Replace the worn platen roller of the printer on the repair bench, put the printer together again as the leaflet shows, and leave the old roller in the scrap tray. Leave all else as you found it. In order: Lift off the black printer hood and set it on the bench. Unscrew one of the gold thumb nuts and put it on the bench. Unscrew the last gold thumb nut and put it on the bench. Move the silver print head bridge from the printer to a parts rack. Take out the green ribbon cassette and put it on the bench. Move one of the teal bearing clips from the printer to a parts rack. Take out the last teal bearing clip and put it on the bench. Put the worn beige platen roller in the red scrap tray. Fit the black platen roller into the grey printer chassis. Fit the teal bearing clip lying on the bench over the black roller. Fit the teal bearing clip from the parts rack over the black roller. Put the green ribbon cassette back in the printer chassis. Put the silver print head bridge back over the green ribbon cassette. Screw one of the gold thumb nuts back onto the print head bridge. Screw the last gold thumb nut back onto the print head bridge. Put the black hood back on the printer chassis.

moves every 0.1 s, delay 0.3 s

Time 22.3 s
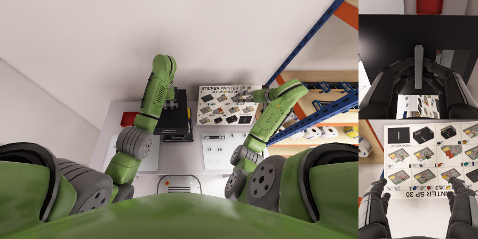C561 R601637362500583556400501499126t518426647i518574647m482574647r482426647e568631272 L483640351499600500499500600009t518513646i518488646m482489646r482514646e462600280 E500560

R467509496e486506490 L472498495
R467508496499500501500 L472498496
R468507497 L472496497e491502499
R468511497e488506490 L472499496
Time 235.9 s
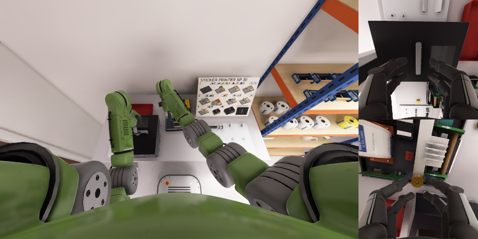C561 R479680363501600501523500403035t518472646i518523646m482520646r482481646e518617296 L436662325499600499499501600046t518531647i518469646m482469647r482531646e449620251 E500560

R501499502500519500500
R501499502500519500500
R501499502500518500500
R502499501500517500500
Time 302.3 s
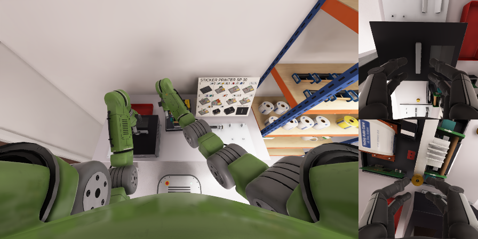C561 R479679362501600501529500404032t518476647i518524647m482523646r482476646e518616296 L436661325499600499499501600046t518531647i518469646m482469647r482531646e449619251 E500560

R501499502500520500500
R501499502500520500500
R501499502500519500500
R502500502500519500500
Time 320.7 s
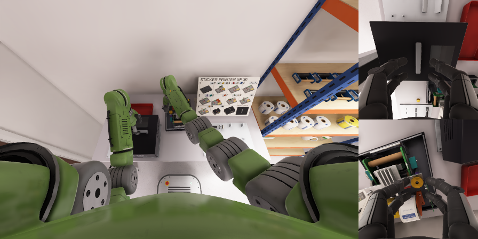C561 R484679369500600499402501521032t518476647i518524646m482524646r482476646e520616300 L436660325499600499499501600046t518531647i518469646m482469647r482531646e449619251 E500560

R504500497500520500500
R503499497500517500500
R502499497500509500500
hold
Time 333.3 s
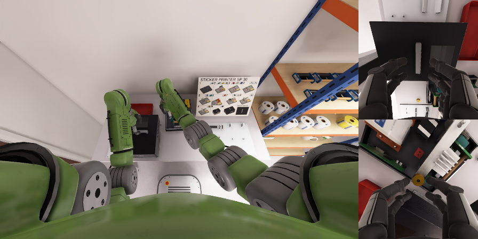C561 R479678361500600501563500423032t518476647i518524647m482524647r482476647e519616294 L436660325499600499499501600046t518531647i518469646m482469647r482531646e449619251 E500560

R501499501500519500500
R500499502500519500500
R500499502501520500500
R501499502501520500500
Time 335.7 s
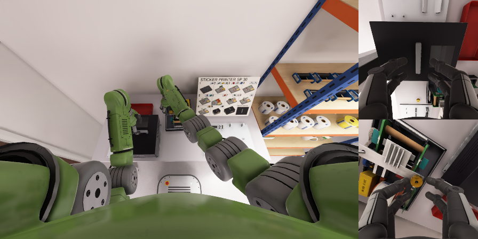C561 R481678368502600499415501448032t518476647i518524647m482524647r482476647e518614300 L436660325499600499499501600046t518531647i518469646m482469647r482531646e449619251 E500560

R504500499500520500500
R504499499500520500500
R504499499500520500500
R504499499500519500500
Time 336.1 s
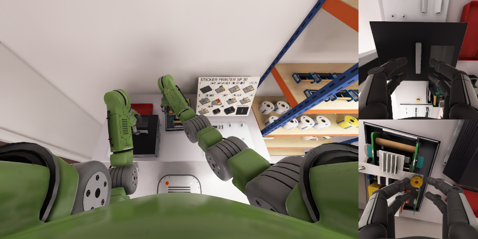C561 R482678368502600499404501473032t518476647i518524647m482524647r482476647e518614300 L436660325499600499499501600046t518531647i518469646m482469647r482531646e449619251 E500560

R505499499500519500500
R505499499500520500500
R504500498500520500500
R504499498501520500500
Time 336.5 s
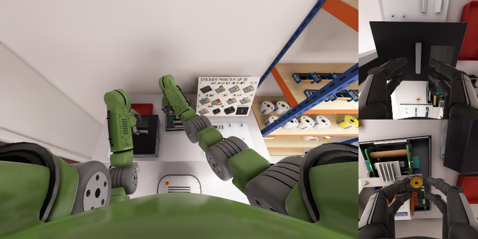C561 R483678368501600498400501502032t518476647i518524647m482524647r482476647e519614300 L436660325499600499499501600046t518531647i518469646m482469647r482531646e449619251 E500560

R504499498501519500500
R504499498500519500500
R504500497500520500500
R504500497500520500500
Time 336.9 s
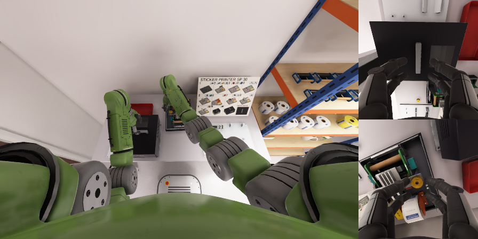C561 R485678368501600498405501530032t518476647i518524647m482524647r482476647e520616299 L436660325499600499499501600046t518531647i518469646m482469647r482531646e449619251 E500560

R503500497500515500500
R502499498500508500500
hold
hold
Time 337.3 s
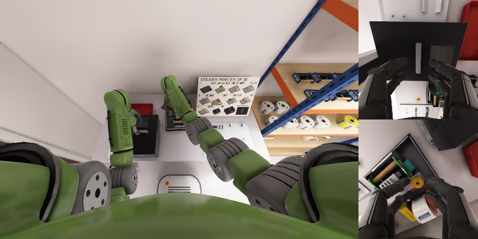C561 R486678368501600498417501555032t518476647i518524647m482524647r482476647e521617299 L436660325499600499499501600046t518531647i518469646m482469647r482531646e449619251 E500560

Rt500503500i500496500m500496500r500503500
Rt500505500i500494500m500494500r500506500
Rt500505500i500494500m500494500
Rt500505500i500494500m500494500r500506500
Rt500501500i500494500m500494500r500506500
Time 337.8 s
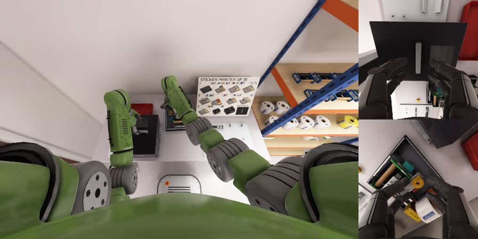C561 R486678368501600498421502561031t518476647i518524647m482523647r482477647e521617299 L436660325499600499499501600046t518531647i518469646m482469647r482531646e449619251 E500560

Ri500498500m500494500r500506500
Ri500499499m500494500r500506500
Rm500494500r500506500
Rm500494500r500506500
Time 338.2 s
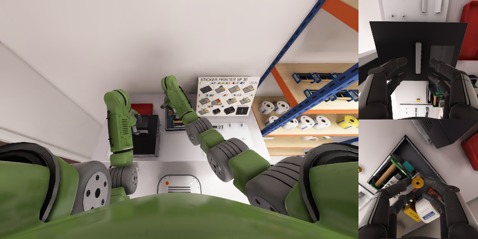C561 R486678368501600498421502561021t518481647i518518648m482515647r482484647e521617299 L436660325499600499499501600046t518531647i518469646m482469647r482531646e449619251 E500560

Rm500494499r500506499
Rt500503499i500496498m500497498r500503498
Rt500507498i500490497m500493496r500506497
Rt500506498i500491497
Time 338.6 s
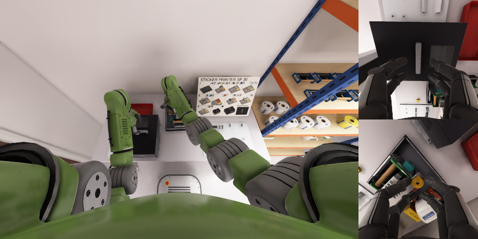C561 R486678368501600498421502561022t518480647i518518647m482508647r482491647e521617299 L436660325499600499499501600046t518531647i518469646m482469647r482531646e449619251 E500560

hold
Rt500506498i500491497
Rr500506497
Rm500494497
R501499499500498500500i500490497m500493497
R500499500500492500500r500507497
R499499500500485501500t500507498
R498498500500481501500
R498498500500480500500m500492497
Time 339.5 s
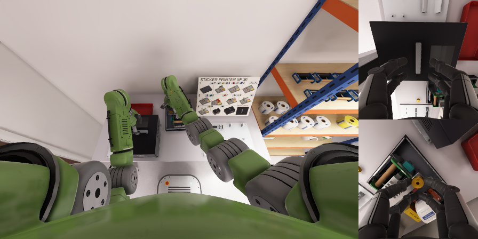C561 R486678368501600498420502560020t518481647i518517647m482506646r482494646e521617299 L436660325499600499499501600046t518531647i518469646m482469647r482531646e449619251 E500560

R498499500500480500500
R497499500500480500500
R497499500500480501500
R497499499501480501500t500506498i500492498m500495498r500505498
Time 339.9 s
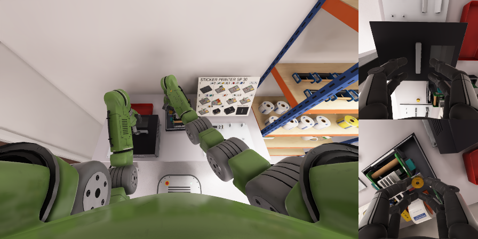C561 R485678368501600498408501539020t518481647i518517647m482506646r482494646e520616299 L436660325499600499499501600046t518531647i518469646m482469647r482531646e449619251 E500560

R498499499501480500500t500507497i500492497m500493497r500507497
R497499498500480500500t500508497i500490496m500492496r500508497
R497499499500481500500t500507498i500491497m500493497r500507498
R497499499500481500500i500493498m500495498r500505498
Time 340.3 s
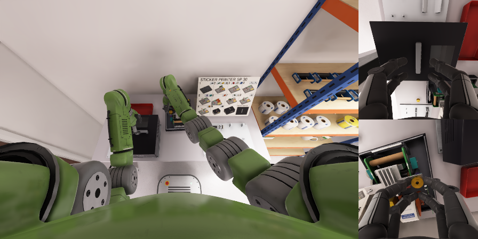C561 R484678368501600498401501512020t518481647i518517647m482505646r482493646e520615300 L436660325499600499499501600046t518531647i518469646m482469647r482531646e449619251 E500560

R498499498500480500500i500492497m500493497r500507497
R498499498500480500500t500509497i500491497m500492496r500508496
R497499498500480501500t500510496i500489496m500491495r500509495
R497498498500480501500t500507498i500493498m500494498r500505498
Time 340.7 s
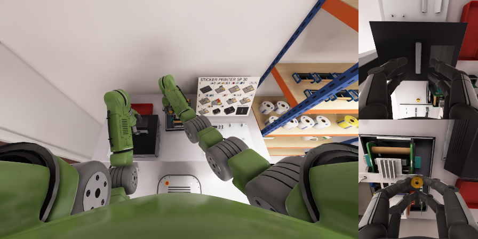C561 R482678368501600499401501484020t519480647i518516647m482505646r482493646e519614300 L436660325499600499499501600046t518531647i518469646m482469647r482531646e449619251 E500560

R498499498500481500500t499506498i500495498m500496498r500504498
R498499498500481500500t499507498i501493498m500494498r500506498
R497498497500480500500t499508497i501491497m500493497r500507497
R498499497500480500500t500507497i501492497m500494497r500506497
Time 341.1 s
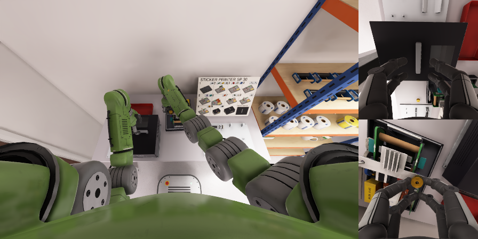C561 R481678368501600499410501456020t519480647i518516647m482505646r482494646e518614300 L436660325499600499499501600046t518531647i518469646m482469647r482531646e449619251 E500560

R498499497500480500500t500508497i501491497m500493497r500507497
R498498496500480501500t500509497i501490496m500492496r500508496
R498498496500480501500i501488496m500490496r500509496
R498498496500481500500t500510497i501487495m500489495r500511495
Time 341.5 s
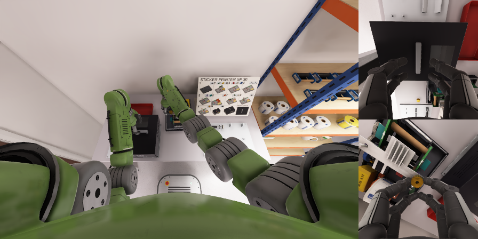C561 R480678367502600499426501433020t518481647i518516647m482506646r482493646e518613300 L436660325499600499499501600046t518531647i518469646m482469647r482531646e449619251 E500560

R498498496500481500500i501488495
R499498496500480500500i501488495
R499499496500480500500i501488495
R499499496500480500500
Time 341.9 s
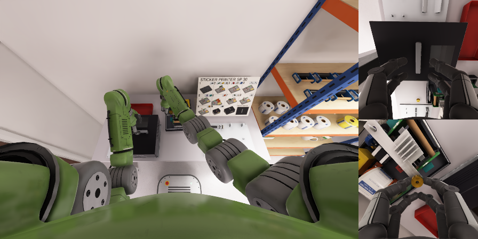C561 R479678366502600499448500415019t519481647i518516647m482505646r482494646e517614299 L436660325499600499499501600046t518531647i518469646m482469647r482531646e449619251 E500560

R499499495500480501500
R499499495500480501500
R499499495500480500500
R499499495500481500500i501488496
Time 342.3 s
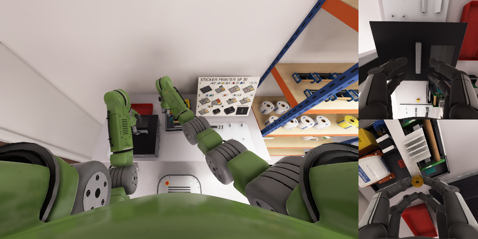C561 R479678365502600500474500403019t519481647i518516647m482505646r482494646e517614298 L436660325499600499499501600046t518531647i518469646m482469647r482531646e449619251 E500560

R500499495500481500500i501488495
R500499495500480500500i501488495
R500499495500480500500i502487495
R500499495500480500500i502487495
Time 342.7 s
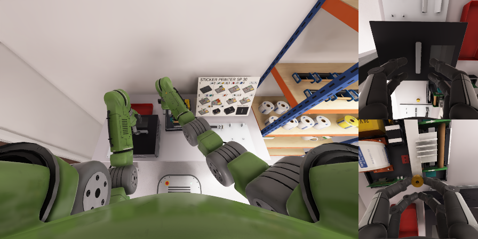C561 R479678364501600500502500400019t519481647i518516647m482505646r482494646e517615297 L436660325499600499499501600046t518531647i518469646m482469647r482531646e449619251 E500560

R501499495500480500500i502487495
R501498495500480501500i502487495
R501499495500481501500i502487495
R501499496500481500500i502487495
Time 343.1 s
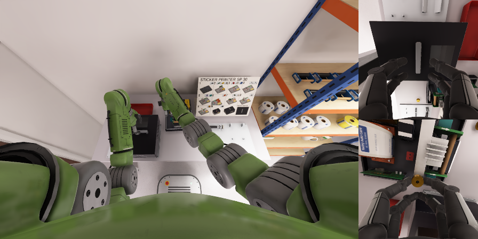C561 R479678362501600501530500405019t519481647i518517647m482505646r482494646e518615296 L436660325499600499499501600046t518531647i518469646m482469647r482531646e449619251 E500560

R501499495500480500500i502487495
R501499495500480500500i502487495
R502499495500480500500i502487495
R502499496500480500500i502487495
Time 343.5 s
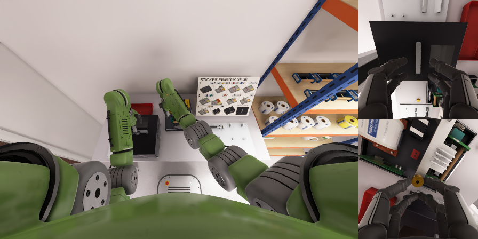C561 R479678361500600501555501417019t519482647i518517647m482505646r482494645e519616294 L436660325499600499499501600046t518531647i518469646m482469647r482531646e449619251 E500560

R502499496499480500500i502486495
R502499496499480500500i503487496
R502499496500480500500i503486496
R502499496500480500500t499508497i503486495
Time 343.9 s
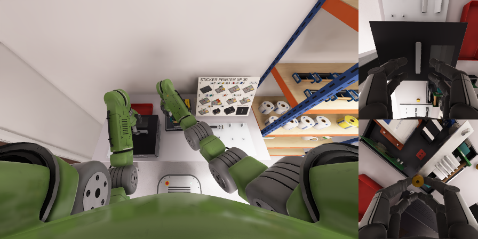C561 R480678360500600501577501436019t519482647i518517647m482505646r482494646e519616293 L436660325499600499499501600046t518531647i518469646m482469647r482531646e449619251 E500560

R502499496500481500500i503486495
R502499497500481500500i503485495
R503499497500480501500i503485495
R503499497500480501500i503485494
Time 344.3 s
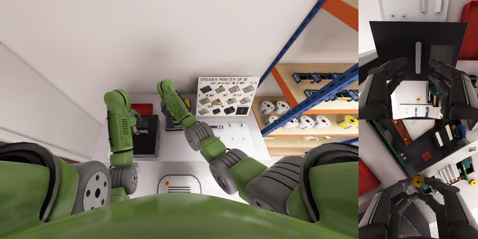C561 R481678359500600501592500460019t519483647i518518647m482505646r482494646e520616293 L436660325499600499499501600046t518531647i518469646m482469647r482531646e449619251 E500560

R503499498500480500500i503485494
R503499498500481500500i503485494
R502499498499488500500i503485494
Ri503485495
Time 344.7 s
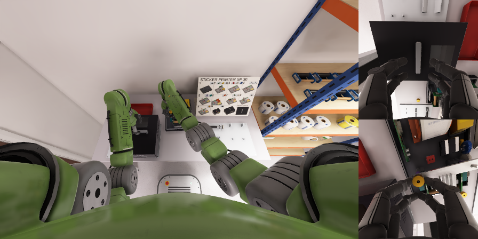C561 R483678359499600501599501487019t518483646i518518647m482505646r482494646e521616292 L436660325499600499499501600046t518531647i518469646m482469647r482531646e449619251 E500560

Ri503485495
Ri503485495
Ri503485495
Ri503485494
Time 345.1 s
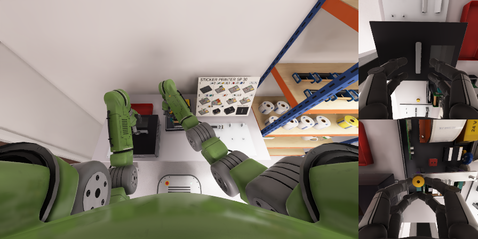C561 R484678359500600500600500505019t518483646i518518647m482505646r482494645e521616292 L436660325499600499499501600046t518531647i518469646m482469647r482531646e449619251 E500560

R500498498i503485494
R500497498i503485494
Ri503485495
R500497498i503485495
Ri503485495 L501499498
Ri503485494
Ri503485494
R501499498500500500500i503485494
Ri503485494
Ri503485494
Ri503485495
Rt500506498i503488496m500491496r500509496
R500497498t500503499i501495498m500496498r500504498
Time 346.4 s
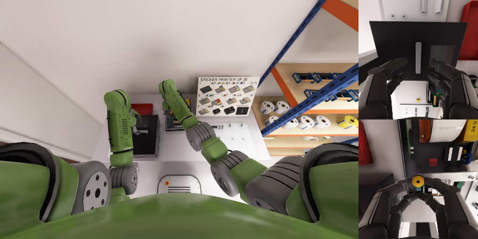C561 R484678359500600500600500505019t518483646i518518647m482505646r482494646e521616292 L436660325499600499499501600046t518531647i518469646m482469647r482531646e449619251 E500560

R499497498501501501500t500499500i500501500m500501500r500499500
R499497498502500501500t500499500m500501500r500499500
R500497498502501501500t500498500i500501500m500502500r500498500
R500499498501506500500t500497500i500501499m500502500r500498500
R499500499500514500500t500495500i500503499m500505500r500495500
R498500499500519500500t500493500i500507499m500514500r500486500
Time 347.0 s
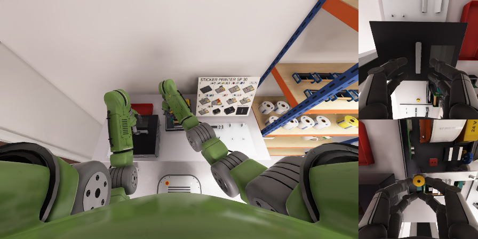C561 R483677359499600501600501505023t518482647i518521648m482507646r482492646e522616291 L436660325499600499499501600046t518531647i518469646m482469647r482531646e449619251 E500560

R498499499500520501500t500496500i500505500m500515501r500487501
R498499500500520500500t500500499i500501500
R498499500500520500500t500502500i500498500
R498499500500520500500m500502500r500498500
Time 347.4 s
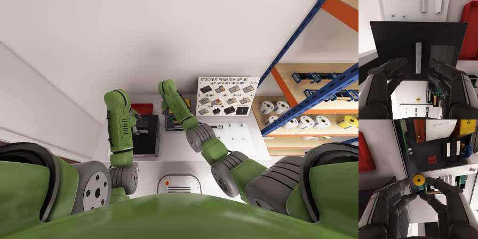C561 R483677359499600502599501489032t518476647i518524647m482512646r482486646e521617292 L436660325499600499499501600046t518531647i518469646m482469647r482531646e449619251 E500560

R498499500500520501500i500498500
R499499501500520500500
R499499501500520500500
R498499501500519500500
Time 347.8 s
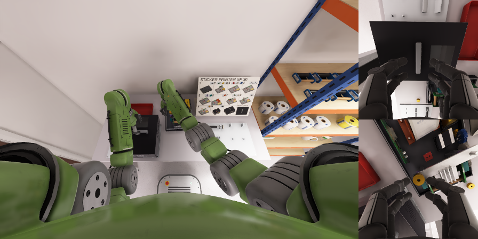C561 R481677359499600502592501461033t518476646i518525647m482523647r482477647e521617292 L436660325499600499499501600046t518531647i518469646m482469647r482531646e449619251 E500560

R498499501500519501500
R498498501500520501500
R500499501500520500500
R500499501500520500500
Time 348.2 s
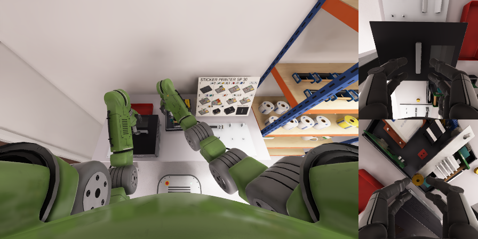C561 R480677360500600502577501437031t518476647i518524647m482523647r482477647e520616293 L436660325499600499499501600046t518531647i518469646m482469647r482531646e449619251 E500560

R499500501500519500500
R499499502500519500500
R499499502500520500500
R500500502500520500500
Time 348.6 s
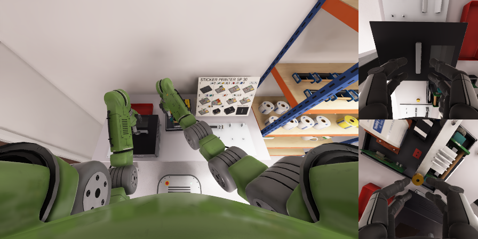C561 R480677361500600502556501417031t518476647i518524647m482523647r482477647e519616294 L436660325499600499499501600046t518531647i518469646m482469647r482531646e449619251 E500560

R500499502501520500500
R500500502500520500500
R500499502500519501500
R501499502500519501500
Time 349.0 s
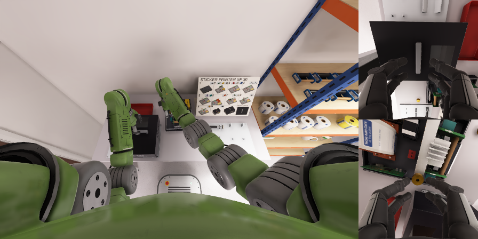C561 R479677362500600501531501405031t518476647i518524647m482523647r482477647e518615295 L436660325499600499499501600046t518531647i518469646m482469647r482531646e449619251 E500560

R502499502500520500500
R502499502500520500500
R502499502500520500500
R502499501500520500500
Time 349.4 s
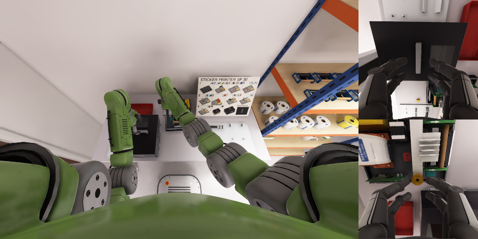C561 R478677363500600501503501400031t518476647i518524647m482523647r482477647e518615296 L436660325499600499499501600046t518531647i518469646m482469647r482531646e449619251 E500560

R501499501500519500500
R502499501500519500500
R502499502500520500500
R503499502500520500500
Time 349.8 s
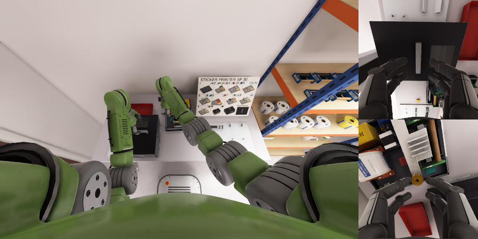C561 R479677365501600501474501403031t518476647i518524647m482523647r482477647e518614297 L436660325499600499499501600046t518531647i518469646m482469647r482531646e449619251 E500560

R503500501500519500500
R503499502501519501500
R503498502501520501500
R503499501500520500500
